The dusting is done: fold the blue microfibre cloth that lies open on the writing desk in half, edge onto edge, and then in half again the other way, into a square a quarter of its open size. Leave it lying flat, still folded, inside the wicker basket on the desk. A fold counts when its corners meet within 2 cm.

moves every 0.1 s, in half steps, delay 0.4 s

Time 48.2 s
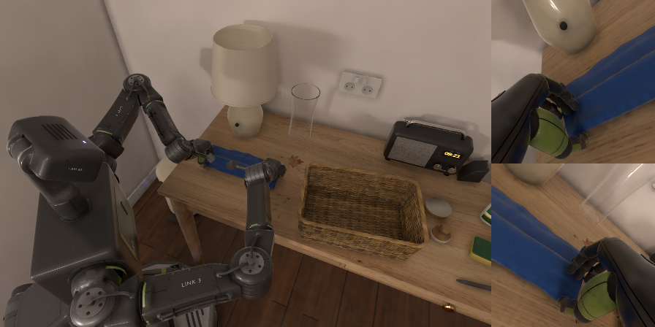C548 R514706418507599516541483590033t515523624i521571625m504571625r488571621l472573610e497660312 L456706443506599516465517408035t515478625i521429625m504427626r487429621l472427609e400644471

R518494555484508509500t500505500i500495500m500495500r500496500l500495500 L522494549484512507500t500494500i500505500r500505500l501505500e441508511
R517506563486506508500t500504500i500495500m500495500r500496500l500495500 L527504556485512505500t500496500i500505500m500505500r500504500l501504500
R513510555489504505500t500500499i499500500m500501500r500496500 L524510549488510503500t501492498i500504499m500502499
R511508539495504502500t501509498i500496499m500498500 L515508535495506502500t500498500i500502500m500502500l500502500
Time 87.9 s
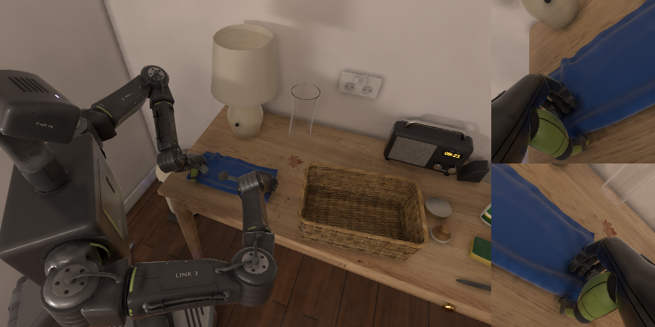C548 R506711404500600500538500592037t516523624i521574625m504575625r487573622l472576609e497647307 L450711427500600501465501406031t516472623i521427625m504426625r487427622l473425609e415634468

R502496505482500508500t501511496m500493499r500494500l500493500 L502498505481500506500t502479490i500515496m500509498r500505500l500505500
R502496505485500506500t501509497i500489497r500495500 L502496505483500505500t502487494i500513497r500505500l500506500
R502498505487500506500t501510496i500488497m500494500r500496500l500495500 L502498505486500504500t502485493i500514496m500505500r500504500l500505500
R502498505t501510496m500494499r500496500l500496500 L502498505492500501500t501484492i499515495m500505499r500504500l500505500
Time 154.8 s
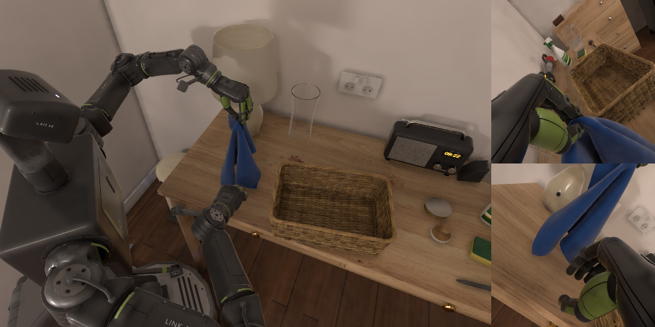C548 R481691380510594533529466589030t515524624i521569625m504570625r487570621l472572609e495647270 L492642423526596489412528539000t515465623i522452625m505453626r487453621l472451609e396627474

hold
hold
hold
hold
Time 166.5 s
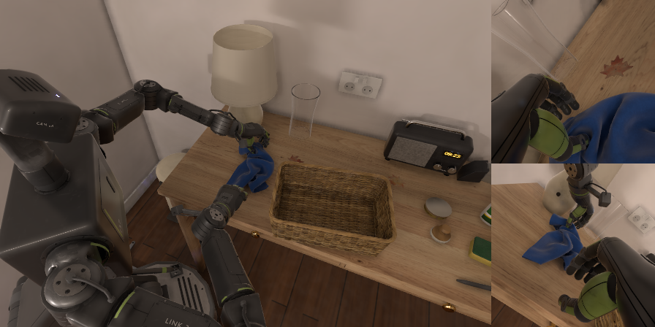C548 R481691380510594533529466589030t515524624i521569625m504570625r487570621l472572609e495646270 L507701454518598510416521451042t515482624i521425625m504425625r487427622l472425610e408648469

R500490500496502502500 L475438478495486504500i500504500m500504500e507472501
R504484505495504502500 L455438472492480508500t500492499m500502500r500505500l500505500e500468504
R514478511493506503500 L434452470493478510500t500499500m500501500r500501500l500501500e490476507
R522476516488508503500 L418470468492478512500t500492499i500503500m500502500e482484508
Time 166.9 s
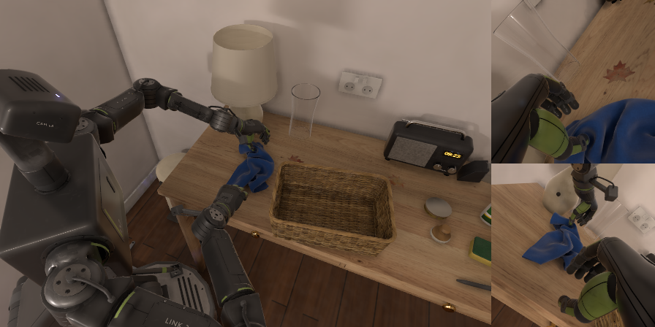C548 R481691380510594533529466589034t515522624i521571625m504572625r487572621l472573609e495646270 L507695452517598510417520449036t515478624i521428625m504428625r487427622l473425609e408646470

R526474524488510503500 L409484466492478512500t500502500i500499500m500499500l500499500e477492508
R528476525489510505500 L407490467491478510500i500499500m500500501e475492509
R531480526489508505500 L406494469490478511500t500505501
R528484525489508505500 L405498472490474511500m500501500
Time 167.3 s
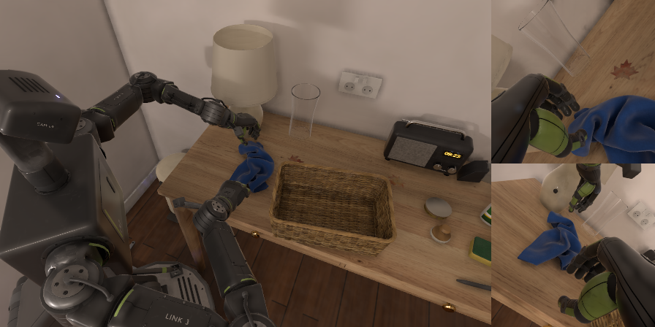C548 R485686382509596525534473590034t515522624i521571625m504571625r487572621l472574609e497640275 L491684445509599507426511434025t515472624i521432625m504431625r487430622l472428609e405641471

R527484527489508505500 L404502477490470511500
R527488527487506506500 L404508481488470512500
R527488527489506505500 L411510487489472509500
R522490525491506504500 L419512490490474507500
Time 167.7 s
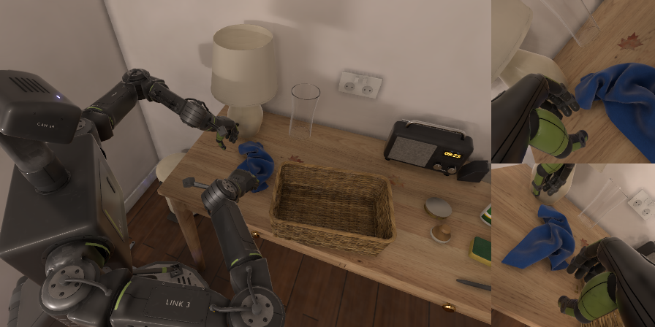C548 R490683387507598518540481590034t515522624i521571625m504571625r487572621l472574609e499634284 L473683440503600501436503423031t515476624i521431625m504430626r487430622l472428609e399640473

R517494519493504503500 L438512492492480506500
R511496510495502502500 L459510496496486506500
R506498504 L479504496497494503500
hold
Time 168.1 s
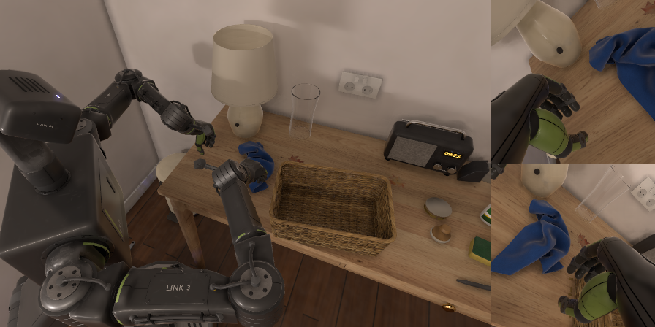C548 R496681393504600509545490589034t515522624i521571625m504571625r487572621l472574609e499629292 L454686437498600493454493412031t515476625i521431625m504431625r487430622l472428609e392640474

hold
hold
hold
hold
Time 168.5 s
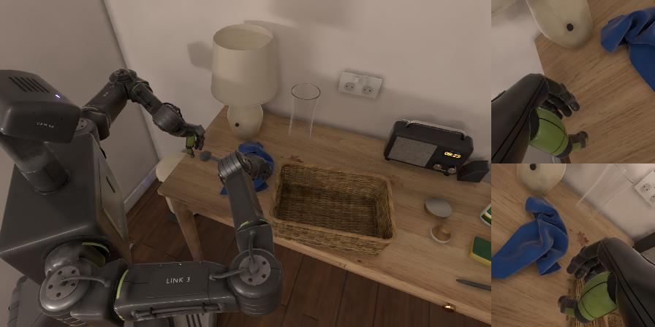C548 R498681395503600506546493589034t515522624i521571625m504571625r487572621l472574609e499628295 L449687437496599490460490409031t515476625i521431625m504431625r487430622l472428609e388641475

R500498496
R501498493
hold
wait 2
R497488479501500497500 L503498497502498499500t500501500i500499501m500499500r500499500l500499500
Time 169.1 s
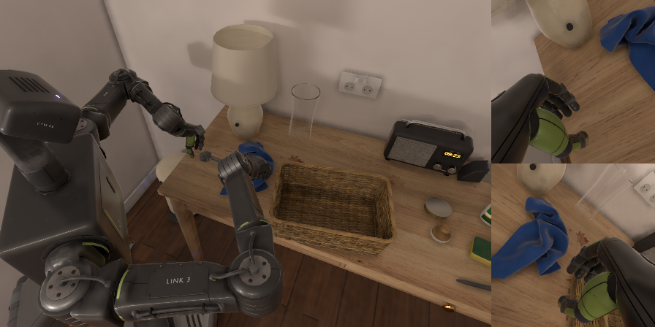C548 R498681395503600506546493589034t515522624i521571625m504571625r487572621l472574609e499628295 L449687437496599490459489409031t515476625i521431625m504431625r487430622l472428609e388641475

R494476457501498497500 L506500493
R495466434504496498500 L512504484504500498500m500499500e527498497
R498464420504496498500 L523506477504500498500
R501464412505496498500 L533508470505498498500e559504489
R504468409505494498500 L539512465506498499500e573498483
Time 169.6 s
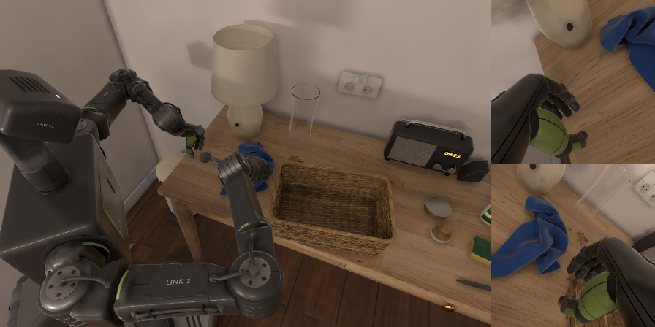C548 R498680392504600507546492589034t515522624i521571625m504571625r487572621l472574609e499627290 L449687436497600491460490409032t515476625i521430625m504431625r487430622l472428609e390641475

R506472410505494498500 L549514459507498497500e588488472
R509476415504496498500 L557518451507498497500e598478464
R507484431504498500500 L562526447507498497500e601470456
R502490451504498500500 L563532448507498497500e596470449
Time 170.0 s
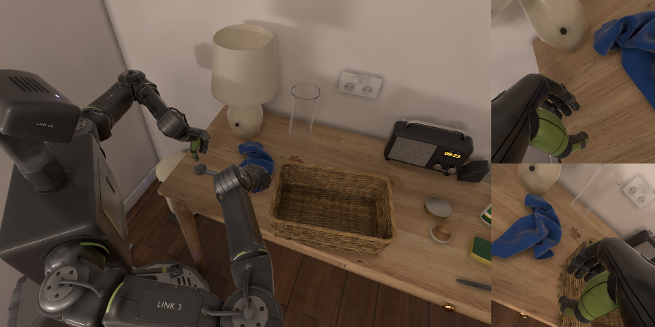C548 R498672373505599511542488590034t515522624i521571625m504571625r487572621l472574609e495625270 L456690430498600494461494408032t515477624i521429626m504430625r487429622l472427609e402641472

R500494470502498499500 L556538453505498498500e586476447
R501494482 L547538462504498498500e570478445
R499498492500500500500 L532530473503498497500e547492462
R498498496 L521518482e527506477
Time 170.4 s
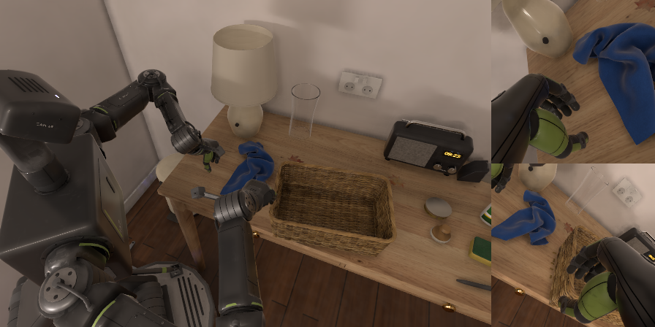C548 R499668359506599515540484590034t515522624i521571625m504571625r487572621l472574609e487626253 L468695421500600499462499408032t515477624i521429626m504430625r487429622l472427609e423636463

L508510492e511506491
hold
hold
hold
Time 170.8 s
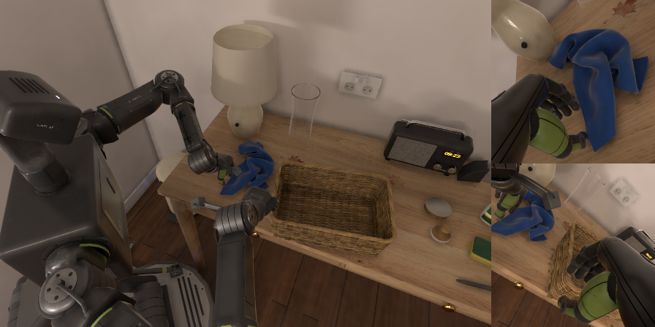C548 R500668356506599516539483590034t515522624i521571625m504571625r487572621l472574609e486626250 L477702414501600502463503407032t515477624i521429626m504430625r487429622l472427609e434634454

hold
hold
R496496502 L499498503
hold
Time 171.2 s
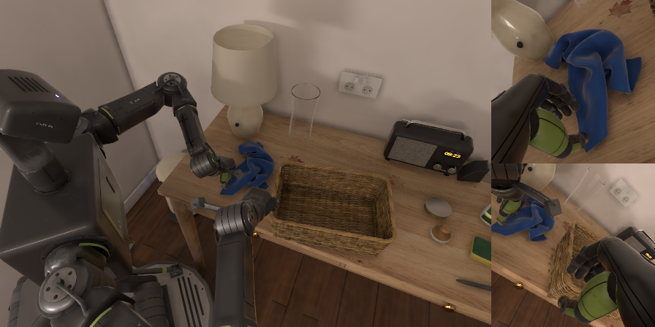C548 R500668355506599516539483590034t515522624i521571625m504571625r487572621l472574609e486626250 L478703413501600502463503407032t515477624i521429626m504430625r487429622l472427609e435634454

R496498502
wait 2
L494518501t500498500i500502500r500502500l500502500
L493536503t500494499i500504499m500501500
L495538502t500499500i500502500m500501500
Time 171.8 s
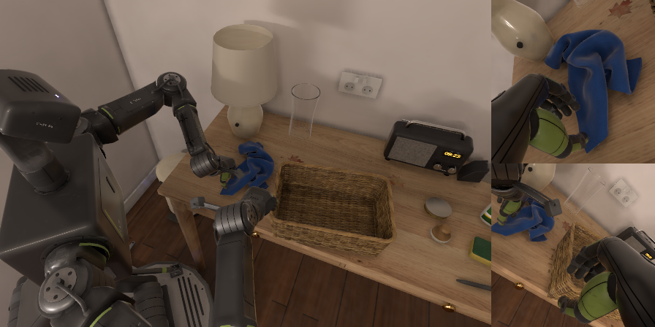C548 R500668356506599516539483590034t515522624i521571625m504571625r487572621l472574609e486626250 L478703414501600502463503407032t515477624i521429626m504430625r487429622l472427609e435634454

L496528502t500499500m500502500
L497520499t500501500i500499500m500501500
L499514498
hold
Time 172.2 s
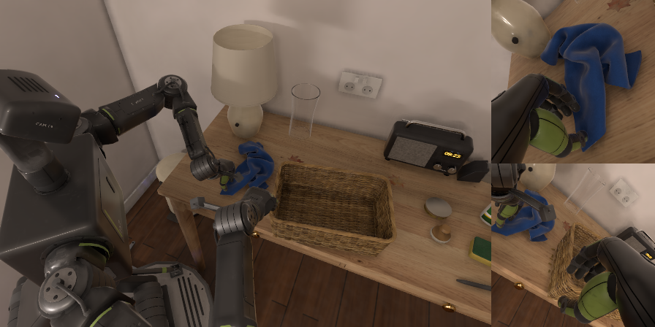C548 R500668356506599516539483590034t515522624i521571625m504571625r487572621l472574609e486626250 L478709414501600502463503407027t515473624i521432625m504431625r487431622l472429609e435637454

R498498501
L498506501t501502501
hold
Lt501497501i500505500m500505500r500506500l500505500
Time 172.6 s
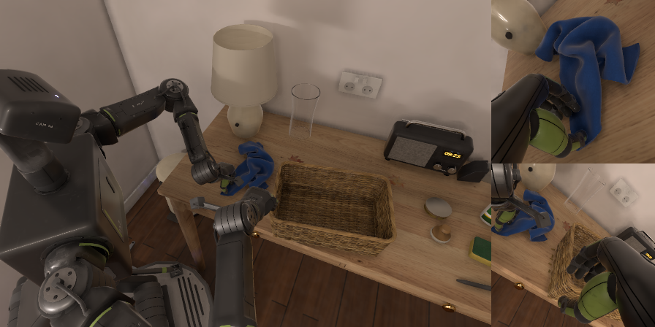C548 R499668356506599516539483590034t515522624i521571625m504571625r487572621l472574609e486626250 L478712414502600502463503407027t514474624i521431625m504432625r487431622l472429609e435639454

Lt501496500
Lt501495500i500505500m500505500r500506500l500505500
L496506502t501495500i500505500m500505500r500506500l500506500
Lt501495500i500505500m500505500r500506500l500506500
Lt501495500i500505500m500505500r500506500l501506500
Lt501494500i500506500m500505500r500506500l501506500
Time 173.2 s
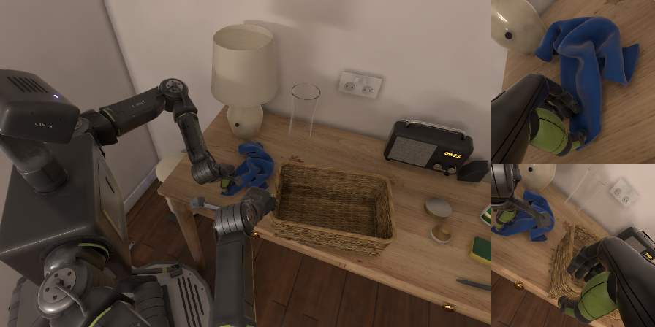C548 R500668356506599516539483590034t515522624i521571625m504571625r487572621l472574609e486626250 L478712414502600502463502407022t514473625i521436625m504436625r487436622l472433609e435639454

Lt501493500i500506500m500505500r500506500l500506500
Lt501498500i500506500m500505500r500506500l500505500
Lt501499499i500507499m500505500r500506499l500506500
Li500507499m500506500r500505499l500506500
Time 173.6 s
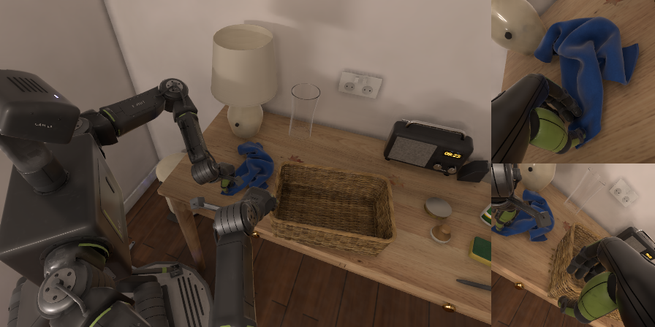C548 R500668356506599516539483590034t515522624i521571625m504571625r487572621l472574609e486626250 L478712414502600502463502407014t514470625i521441626m504441625r487443622l472440609e435639454

Li500506498m500506499
Li500505499m500507500
Lt501488497i500504498m500503498
Lt503472490i499511495m501506495
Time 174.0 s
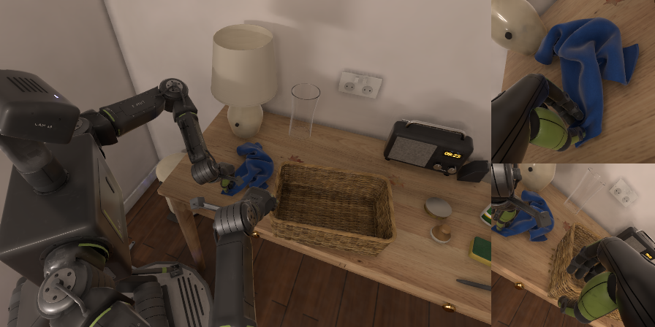C548 R500668356506599516539483590034t515522624i521571625m504571625r487572621l472574609e486626250 L478712414502600502463502407008t514469625i521448626m504446626r487451622l472448610e435639454

L496508500501500502500t505459481i498519491m501510493
L496506500t505458478i497521489m502512493
hold
Lt506459478i497523488m501511495
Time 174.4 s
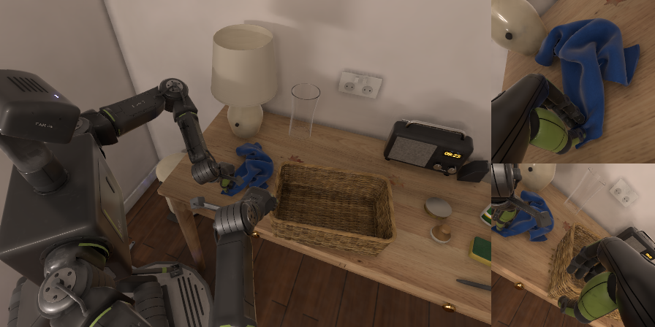C548 R500668356506599516539483590034t515522624i521571625m504571625r487572621l472574609e486626250 L478712414502600502463503407004t515469624i521452625m503449626r487453621l472451609e435639454

hold
hold
Lt505459478i496524487m499512494
Li496525487m500512494
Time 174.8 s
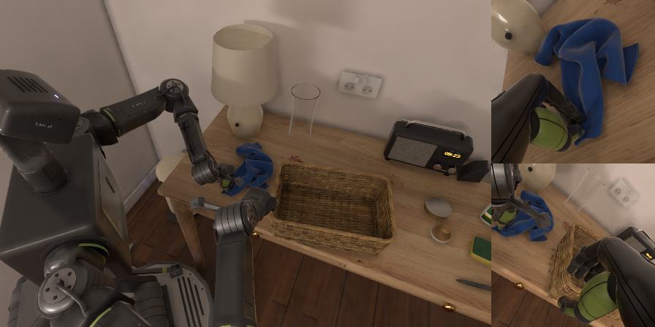C548 R500668356506599516539483590034t515522624i521571625m504571625r487572621l472574609e486626250 L478712414501600503463503407000t516465624i521450625m508451624r487453621l472451609e435639454

L495504502
L490496502
L481486502498502501500t505458477m500512493
L469468503496502502500e482476519
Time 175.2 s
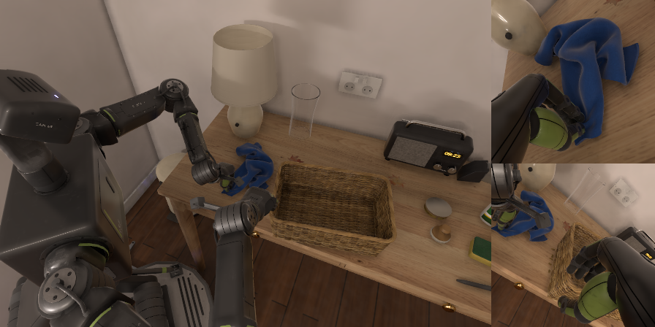C548 R500668356506599516539483590034t515522624i521571625m504571625r487572621l472574609e486626250 L478712414501600503463503407000t516464624i522450626m506451625r487453621l472451609e435639454

L460452509495502502500m501512493
L452446515493502503500m502512494
L447444519493502503500
L446448526493502503500t506459477
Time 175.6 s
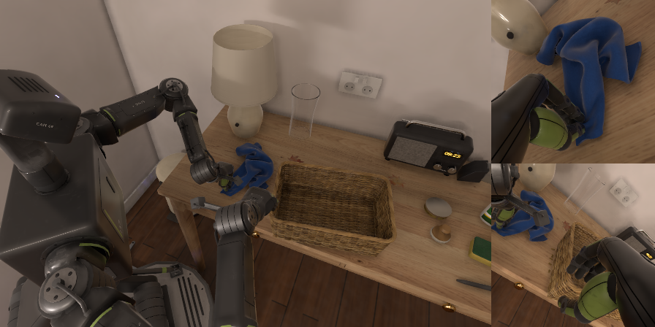C548 R500668356506599516539483590034t515522624i521571625m504571625r487572621l472574609e486626250 L474709414501600501462501407000t515464624i522450625m503452625r487453621l472451609e433637456

L445454533491502504500
L445458539491500504500t506464479m503514492
L446460541493500503500
L451458543493502503500e406480530
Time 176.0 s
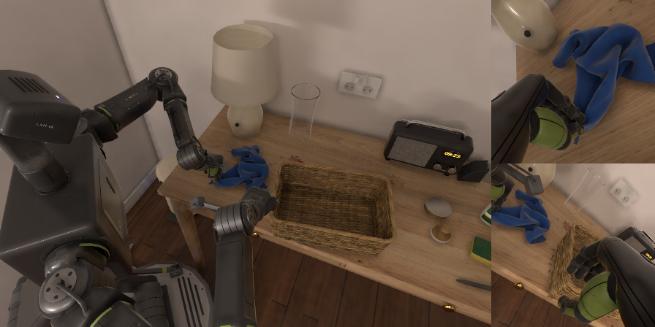C548 R500668356506599516539483590034t515522624i521571625m504571625r487572621l472574609e486626250 L463697418499600496461496408000t515459623i521455624m503451626r487453621l472451609e422631464

L456452544491502504500e401480524
L465442539491502504500
L473436534491502504500
L482434528493502503500
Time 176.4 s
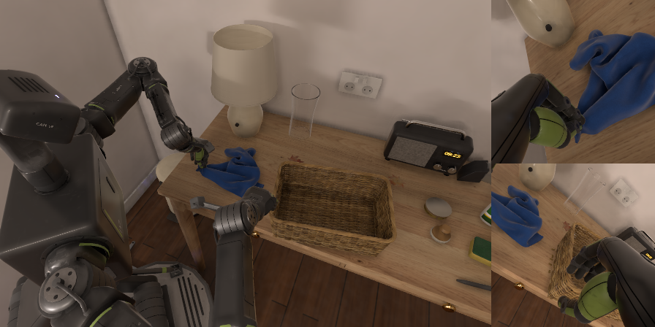C548 R499668356506599516539483590034t515522624i521571625m504571625r487572621l472574609e486626250 L453690426496599491460490409000t514459623i521455624m502451626r487453621l472451609e402627472

L486440522495502504500
L491454515495502504500
L495466509
L497482503
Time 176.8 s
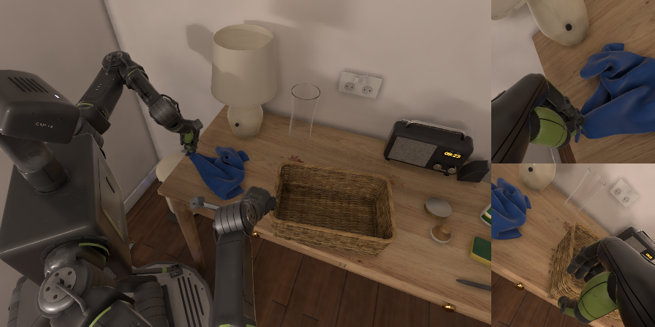C548 R499668356506599515539483590034t515522624i521571625m504571625r487572621l472574609e486626250 L446677434494599484459483410000t514459623i521455624m502451626r487453621l472451609e384624475

L498494501500500500500
L499498498
hold
hold
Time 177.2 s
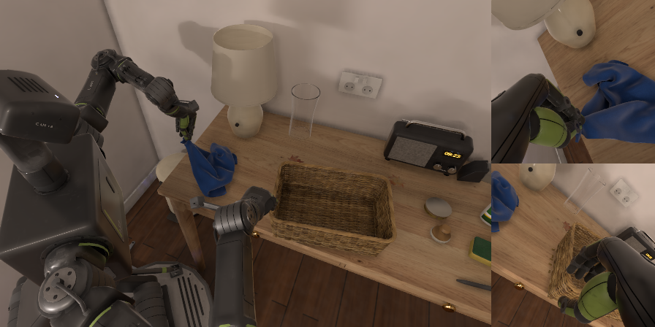C548 R499668356506599515539483590034t515522624i521571625m504571625r487572621l472574609e486626250 L445668437492598481459480411000t514458623i521455624m502451626r487453621l472451609e381623475

hold
hold
L499500498
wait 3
R488498516t500499500i500501500m500501500r500501500l500501500 L500492500
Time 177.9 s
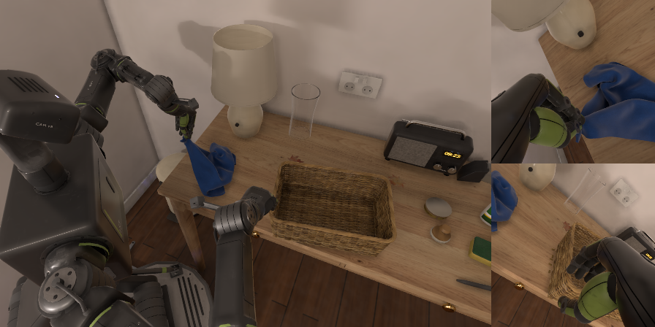C548 R499668356506599515539483590034t515522624i521571625m504571625r487572621l472574609e486626250 L445668437491598481459479411000t514458623i521455624m502451626r487453621l472451609e381623475

R474500535498498501500 L500484500
R461506555496498502500e532484562 L499480503
R457510565496498502500 L499476503
R457514571496498500500 L501476502
R460520572496498502500 L501476502
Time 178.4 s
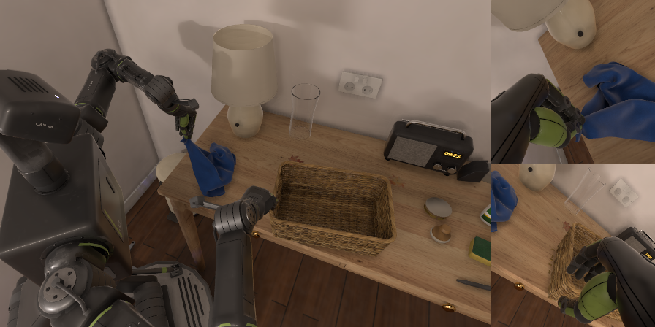C548 R498668358506599515539483590035t515522624i521572625m504572625r487573621l472574609e488626254 L445668437491598481459479411000t514458623i521455624m502451626r487453621l472451609e381623475

R461526570496498502500 L501478502
R464534566496496502500 L500478500
R467540565496496502500 L499480498
R469542564496498502500 L500482500
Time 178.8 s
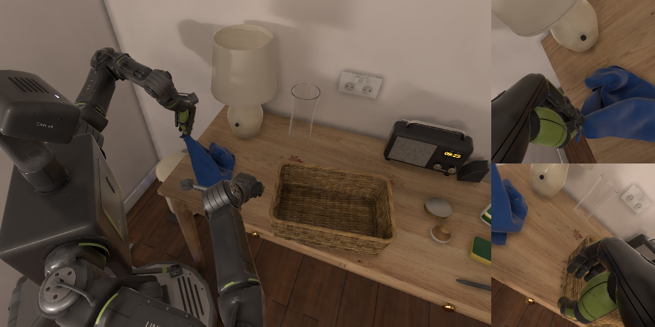C548 R489671373505599512538487592036t515522624i521572625m504572625r487573621l472574609e496624272 L445663438491598481459479411000t514458623i521455624m502451626r487453621l472451609e381621474

R471544563496498502500 L500484500e497490499
R473546562496498502500 L500484500
R477544556496498502500 L500486500
R480542548496498502500 L500488500
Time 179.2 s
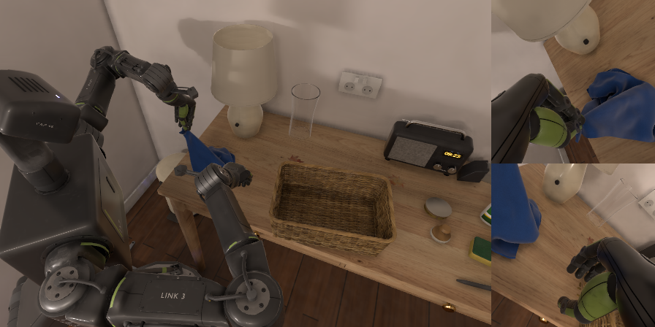C548 R482679387503600508536492593036t515522624i521572625m504572625r487573621l472574609e499628291 L446659438491598481459480411000t514458623i521454624m502451626r487453621l472451609e382620474

R485532535498498501500 L499490498
R490520522500498500500
R495508509
hold
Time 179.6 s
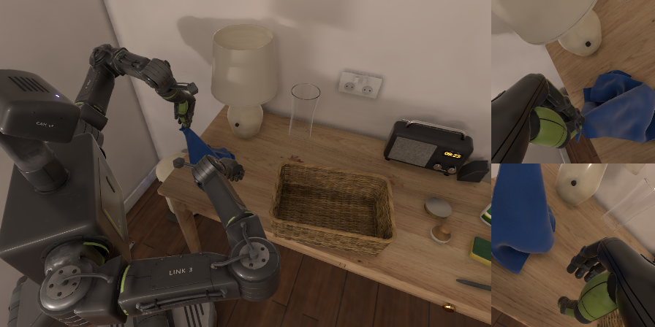C548 R477689401501600504535496594036t515522624i521572625m504572625r487573621l472574609e498633307 L446657439491598481459479411000t514458623i521454624m502451626r487453621l472451609e381619474

R499498498500500500500
hold
L499496498
hold
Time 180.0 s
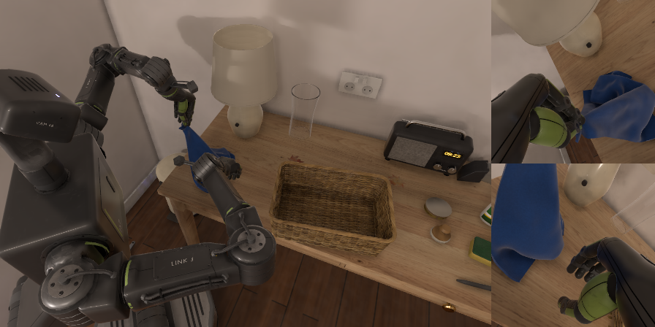C548 R475693405501600503534496594036t515522624i521572625m504572625r487573621l472574609e497635311 L446656439491598481459480411000t514458623i521454624m502451626r487453621l472451609e381618474

hold
R500498496
R499496494 L498496496
hold
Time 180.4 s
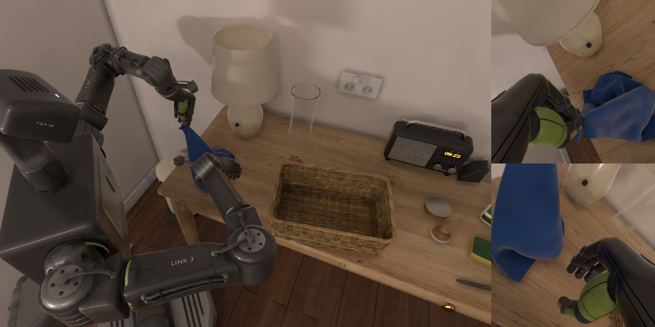C548 R475693405501600503534497594036t515522624i521572625m504572625r487573621l472574609e497635311 L446656439491598481459479411000t514458623i521454624m502451626r487453621l472451609e381618474

hold
R499498498 L498498496
hold
R491500500t500511500i500489500m500489500r500489500l500490500
R475502502504500498500t501509498i500495499m500497499r500494500l500494500
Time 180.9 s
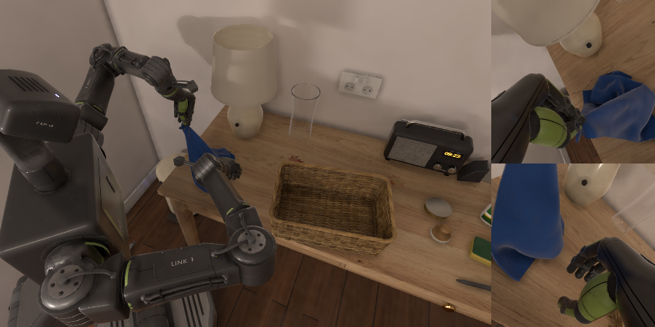C548 R475693405501600503534497594036t515522624i521572625m504572625r487573621l472574609e497635310 L446656439491598481459479411000t514458623i521454624m502451626r487453621l472451609e382618474

R459508507505502498500t500503500i500497500m500496500r500497500l500497500
R449514514505502498500t500502501i500496500m500496500r500496500l500496500
R443522519507502497500t500500501i500497500m500496500
R449530523509502496500t500503500i500495500m500495500
R461538526509502496500t501509498i500495499m500498499
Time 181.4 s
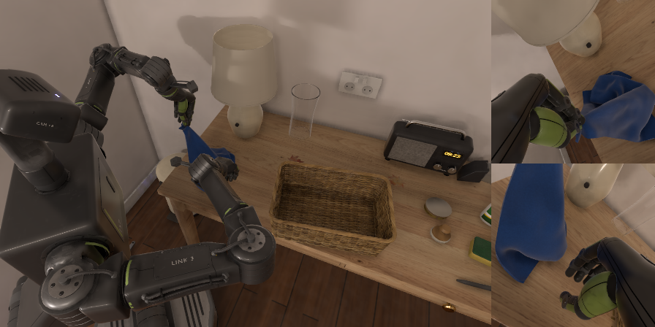C548 R470694406502600505534495594022t515530623i521566625m504567625r487567622l472568609e497637313 L446656439491598481459479411000t514458623i521454624m502451626r487453621l472451609e382618474

R474542529509504496500t502521493i499489497m500495498
R484542524508502499500t500503499i500498499m500499499
R491538515t501507498i500496499m500497500
R497532508504500498500t499489504i500506502m500502502
